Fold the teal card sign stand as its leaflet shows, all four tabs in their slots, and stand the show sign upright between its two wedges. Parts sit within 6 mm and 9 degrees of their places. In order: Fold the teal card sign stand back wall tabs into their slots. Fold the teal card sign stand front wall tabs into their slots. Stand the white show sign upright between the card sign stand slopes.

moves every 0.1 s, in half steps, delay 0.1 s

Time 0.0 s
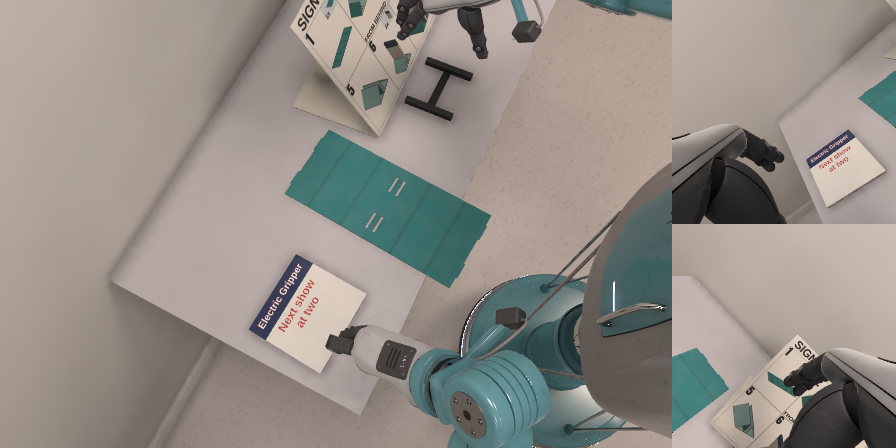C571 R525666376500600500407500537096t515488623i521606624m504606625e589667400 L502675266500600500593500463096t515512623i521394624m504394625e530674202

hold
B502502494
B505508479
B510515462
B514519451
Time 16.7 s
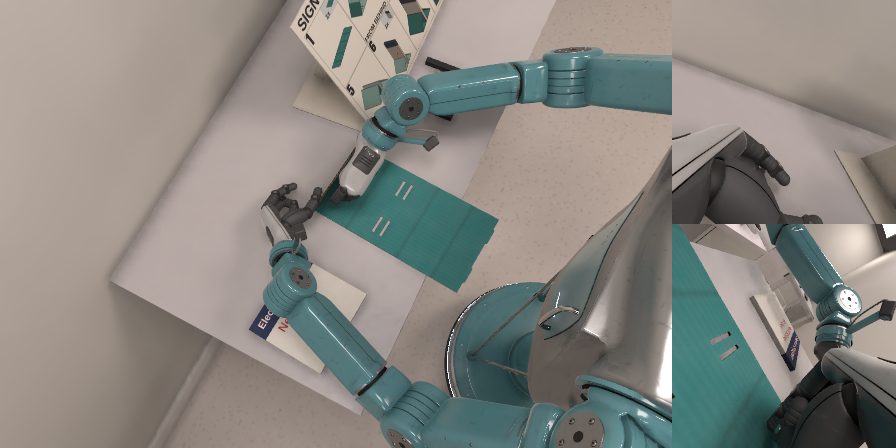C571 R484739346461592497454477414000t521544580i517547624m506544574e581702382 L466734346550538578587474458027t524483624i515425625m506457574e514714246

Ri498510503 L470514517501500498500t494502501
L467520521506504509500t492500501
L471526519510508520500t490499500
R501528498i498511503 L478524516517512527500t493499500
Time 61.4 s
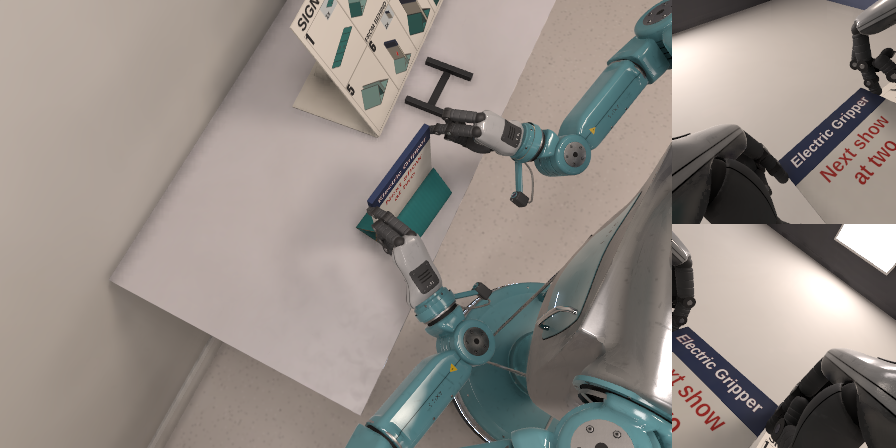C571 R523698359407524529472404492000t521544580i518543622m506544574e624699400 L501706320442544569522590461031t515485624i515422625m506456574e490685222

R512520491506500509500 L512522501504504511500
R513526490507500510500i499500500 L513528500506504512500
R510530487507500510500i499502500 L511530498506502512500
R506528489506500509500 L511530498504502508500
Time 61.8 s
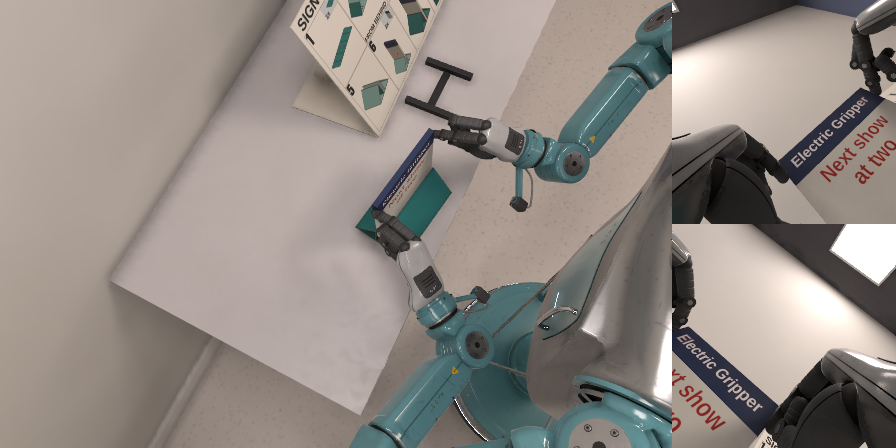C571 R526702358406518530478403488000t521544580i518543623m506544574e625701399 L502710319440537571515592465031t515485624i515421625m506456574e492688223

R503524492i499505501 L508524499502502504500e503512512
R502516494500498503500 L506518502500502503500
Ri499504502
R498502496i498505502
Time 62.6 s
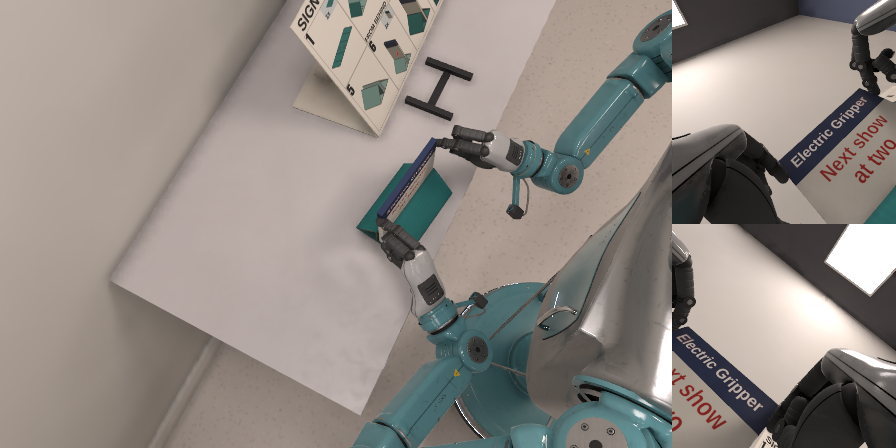C571 R527707357406513531482403485000t521544580i518544622m506544574e625704397 L503715318439533572512594467031t515485624i515422625m506456574e493692225

R499498494500500503500i500498499
R499500494i500497499 L502502504500502503500
R499504494500500503500i500498499 L503504502502502504500
R499508494500500503500e491502498 L503506502502502504500
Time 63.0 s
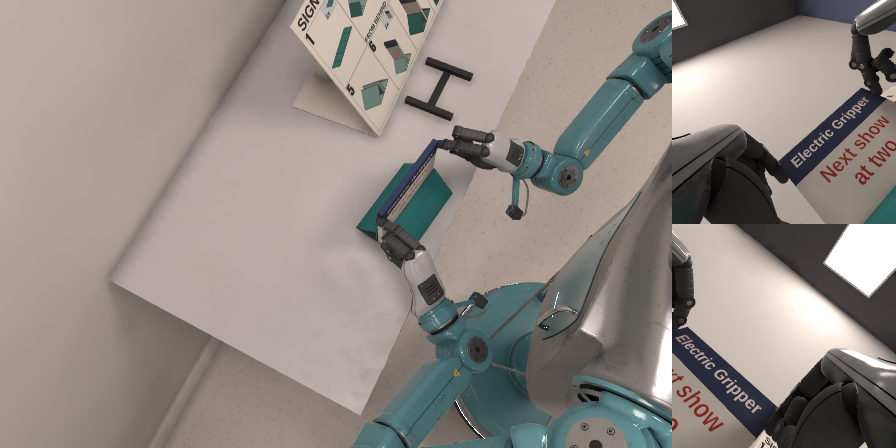C571 R527707357406512531483403485000t521544580i519540621m506544574e625704396 L503716318438532572511594468031t515485624i515422625m506456574e493692225

R501508496500500503500i500501500 L503506502
R500506497 L502506504i502499501
hold
R498502496
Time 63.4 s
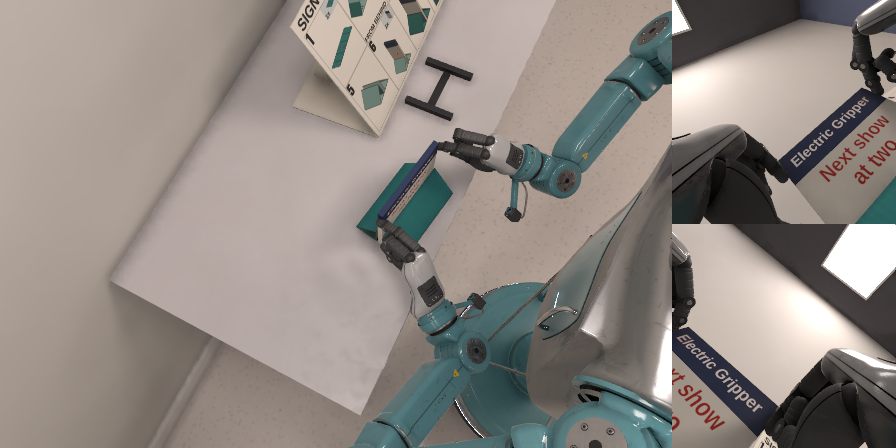C571 R527709357406510531485402484000t521544580i519541621m506544574e624704396 L503717318438530572510595469031t515485624i515421625m506456574e494692225

Ri500499500 Li502501500
L505502504
Ri500498499
hold
L502500504
R500500500 L498500499
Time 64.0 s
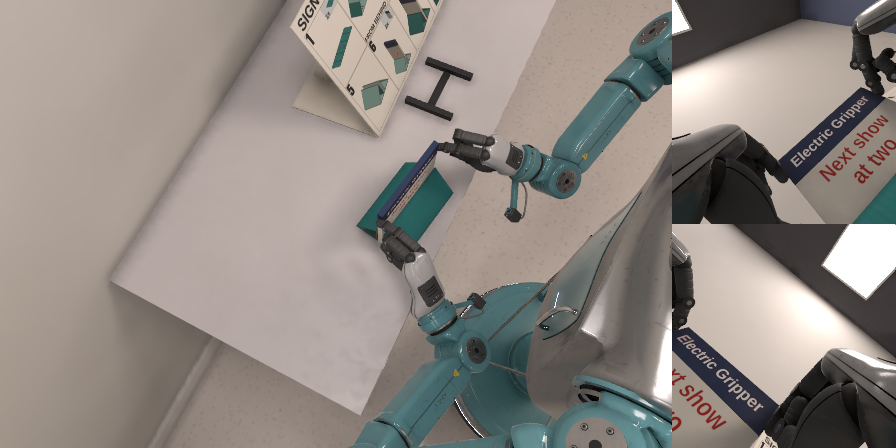C571 R527709357406510531484402484000t521544580i519540621m506544574e624704396 L503717318438530572510595469031t515485624i515421626m506456574e494693225

R502500504 L493500490
R507498508 L490498483i502501500
R513496510i500501501 L491496481499500502500i500501500
R525492513i499507504 L495492474i499500500
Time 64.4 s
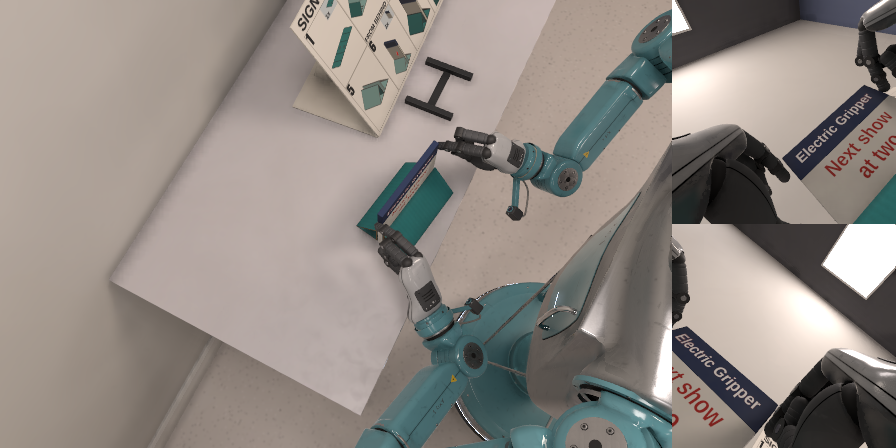C571 R528709357405510531484402484000t521544580i519539620m506544574e625704396 L502717316438530573509594468031t515485624i517422626m506456574e494691223

R537488520i498508504 L495488464i498500500
R545484523 L492486457
R545484523i499503501 L492486454e500472460
R537488520 L491486461
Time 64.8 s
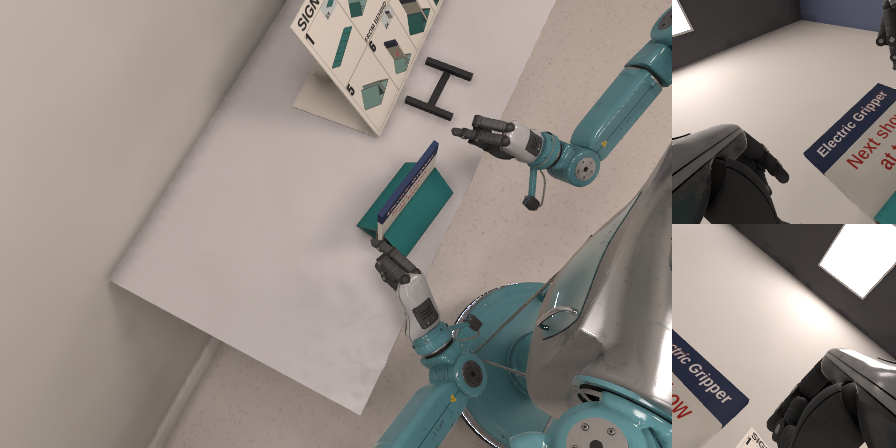C571 R536706362406510531484402485000t521544580i517547624m506544574e631699400 L501714308438531572509594468031t515485624i515422626m506456574e494688216

R525492516 L493490472
R513494510 L498496486
R505498504 L499498494
R502500501
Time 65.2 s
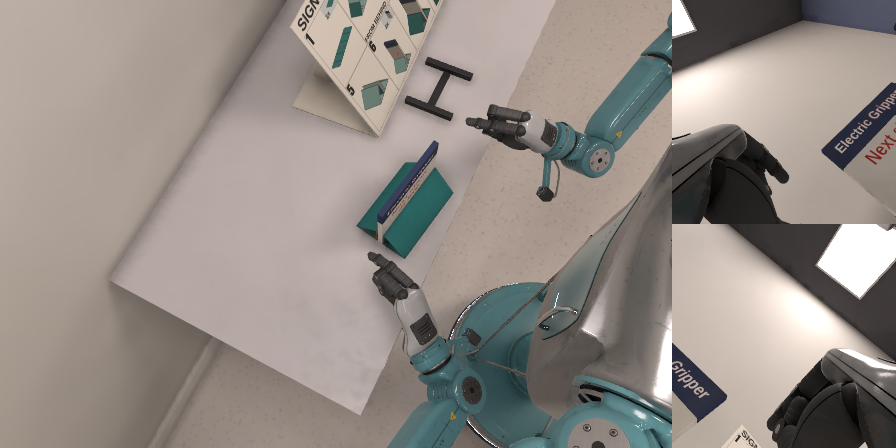C571 R541704364405510531484402485000t521544580i517548624m506544574e636694402 L500713303438530573509594468031t515485624i515422626m506456574e494684210

L500500500
hold
hold
hold
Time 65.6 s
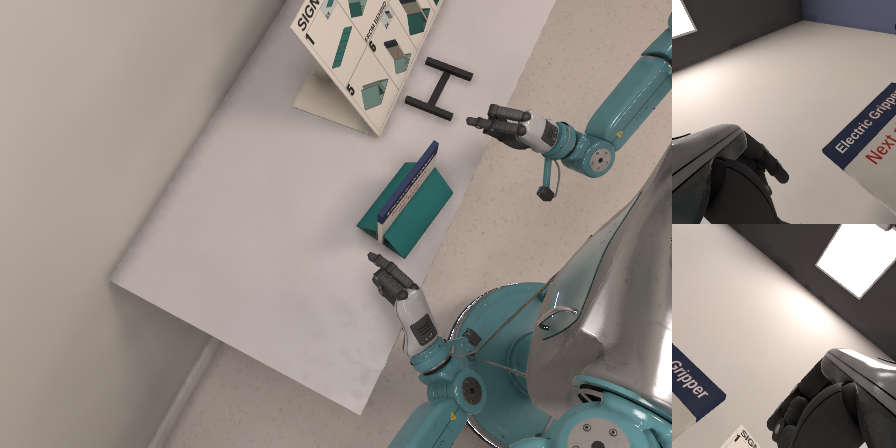C571 R541704365406510531485402485000t521544580i517548624m506544574e636694402 L500712303438530573509594468031t515485624i515422626m506456574e494684210

hold
hold
hold
hold
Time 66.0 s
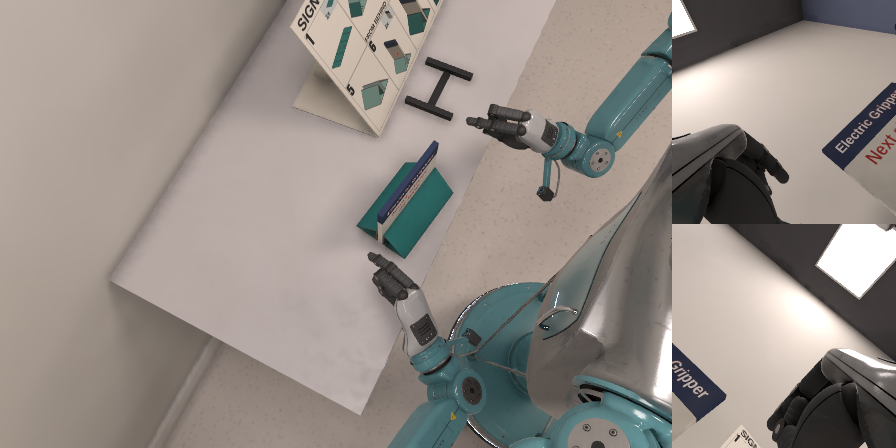C571 R541704364406510531485402485000t521544580i517548624m506544574e636694402 L500712303438530573509594468031t515485624i515422626m506456574e494684210

done
